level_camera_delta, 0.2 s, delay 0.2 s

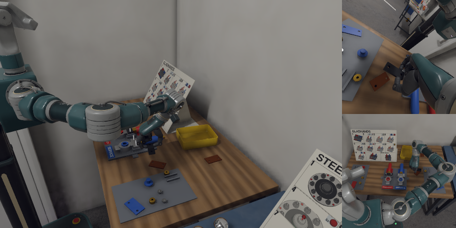R -90 578 815, 1 100 -1, -98 1 -22, 12, tips 18 28 107, 18 65 108, 6 45 63, -10 42 56, -22 42 51. Base. Camera 1530, 0 46 89, 100 1 0

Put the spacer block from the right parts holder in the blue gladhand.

R440492582501489501488t500510496i502489495m500500500r500500500l501499501 B500500500
